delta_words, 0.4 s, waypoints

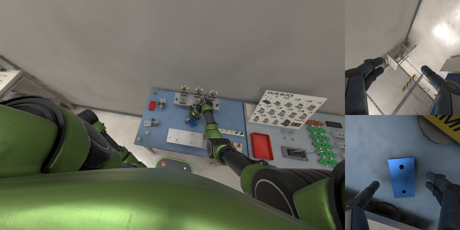R 171 921 396, 0 100 0, 92 0 40, 99, tips 0 -59 145, 12 57 147, -12 57 147. L -520 624 247, -66 58 48, -1 64 -77, 79, tips 0 49 146, 12 -47 147, -12 -47 147. Base. Camera 958, 0 90 44, 100 0 0

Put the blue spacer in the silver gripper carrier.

R down 1 tipaway 0 close 1t500500500i500501500m500500500 L right 0 open 1t500500500i500500500m500500500 B500500500
